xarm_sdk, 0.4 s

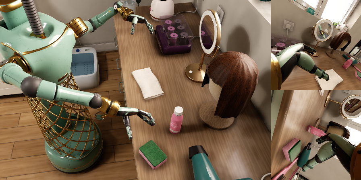R 611 -34 100, 84 -26 -47, 29 96 0, 81, tips 13 -10 103, 18 89 104, 3 90 105. L 309 386 177, 66 -67 -34, -71 -71 0, 81, tips 13 9 104, 18 -85 106, 3 -87 105. Camera 893 -435 866, -41 53 -74, 80 60 -1
right.set_servo_cartesian([610.6, -34.0, 100.2, -180.0, 61.8, 163.0])
right.set_gripper_position(850)
right.move_thumb(12.6, -10.4, 103.3)
right.move_index(17.8, 89.0, 104.3)
right.move_middle(3.4, 89.6, 105.3)
left.set_servo_cartesian([309.3, 385.8, 176.7, 179.2, -69.9, -44.3])
left.set_gripper_position(850)
left.move_thumb(12.6, 8.6, 103.8)
left.move_index(17.7, -85.2, 105.5)
left.move_middle(3.1, -87.3, 105.3)

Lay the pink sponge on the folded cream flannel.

right.set_servo_cartesian([610.6, -34.5, 65.3, -180.0, 61.8, 162.9])
right.move_thumb(12.6, -10.3, 103.3)
left.set_servo_cartesian([309.5, 386.1, 141.9, 179.2, -69.8, -44.3])
left.move_thumb(12.6, 8.8, 103.7)
left.move_index(17.8, -86.9, 105.1)
left.move_middle(3.2, -88.1, 104.5)
